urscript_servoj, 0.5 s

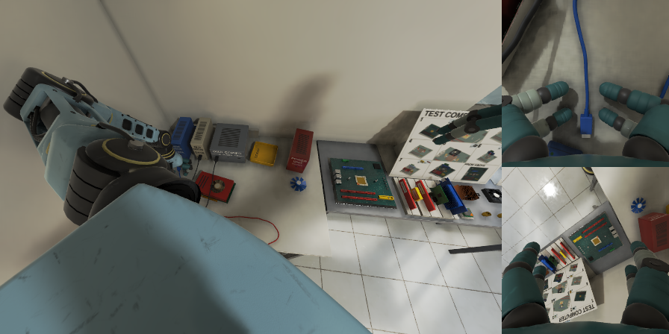R joints 94 27 -66 68 -96 115 131, 554 -173 426, 0 0 -100, 0 100 0, 112, tips 19 -66 131, 19 66 131, -19 66 131, -19 -66 131. L joints 42 94 -105 87 115 -36 -57, 187 547 -2, -9 -15 -98, -86 51 0, 32, tips 19 22 109, 19 -26 111, -19 -24 110, -19 24 110. Torso joints 803. Base. Head 40 58. Camera 106 46 688, 40 34 -85, 64 -77 0
servoj([1.6444, 0.4651, -1.1590, 1.1952, -1.6778, 2.0078, 2.2909]) # right
rq_move(0) # right
set_thumb([0.019, -0.066, 0.131]) # right
set_index([0.019, 0.066, 0.131]) # right
set_middle([-0.019, 0.066, 0.131]) # right
set_ring([-0.019, -0.066, 0.131]) # right
servoj([0.7293, 1.6458, -1.8287, 1.5121, 2.0121, -0.6202, -0.9951]) # left
rq_move(182) # left
set_thumb([0.019, 0.022, 0.109]) # left
set_index([0.019, -0.026, 0.111]) # left
set_middle([-0.019, -0.024, 0.110]) # left
set_ring([-0.019, 0.024, 0.110]) # left
set_torso([0.803])
set_base([0.000, 0.000, 0.0000])
set_head([0.6981, 1.0128])

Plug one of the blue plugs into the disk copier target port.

servoj([1.6460, 0.4597, -1.1604, 1.1892, -1.6790, 2.0082, 2.2903]) # right
servoj([0.7245, 1.6221, -1.8351, 1.4849, 2.0278, -0.6112, -1.0075]) # left
rq_move(232) # left
set_thumb([0.019, 0.012, 0.109]) # left
set_index([0.019, -0.014, 0.109]) # left
set_middle([-0.019, -0.015, 0.109]) # left
set_ring([-0.019, 0.017, 0.109]) # left
